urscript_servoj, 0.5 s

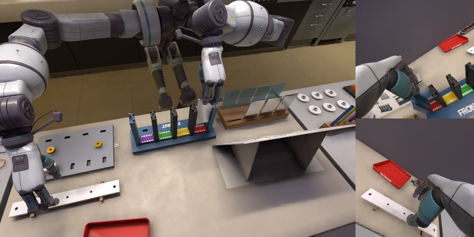R joints -11 111 41 71 101 -49 7, 821 -722 101, 3 0 -100, 98 -18 3, 59, tips 22 19 153, 30 98 155, 5 98 154. L joints 135 13 -74 95 62 -94 67, 763 -170 222, 6 0 -100, -98 17 -6, 0, tips 22 -48 153, 30 -67 155, 6 -69 154. Torso joints 277. Camera 1136 -459 669, -57 27 -78, 40 91 2
servoj([-0.1878, 1.9367, 0.7226, 1.2350, 1.7694, -0.8584, 0.1287]) # right
rq_move(129) # right
set_thumb([0.022, 0.019, 0.153]) # right
set_index([0.030, 0.098, 0.155]) # right
set_middle([0.005, 0.098, 0.154]) # right
servoj([2.3586, 0.2280, -1.2838, 1.6563, 1.0791, -1.6402, 1.1694]) # left
rq_move(255) # left
set_thumb([0.022, -0.048, 0.153]) # left
set_index([0.030, -0.067, 0.155]) # left
set_middle([0.006, -0.069, 0.154]) # left
set_torso([0.277])

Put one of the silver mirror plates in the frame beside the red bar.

servoj([-0.1956, 1.9377, 0.7211, 1.2340, 1.7709, -0.8525, 0.1286]) # right
rq_move(128) # right
set_thumb([0.022, 0.018, 0.153]) # right
servoj([2.3076, 0.2425, -1.3197, 1.6949, 1.0351, -1.6093, 1.2003]) # left
set_thumb([0.025, -0.062, 0.149]) # left
set_index([0.030, -0.058, 0.151]) # left
set_middle([0.007, -0.065, 0.152]) # left
set_torso([0.280])
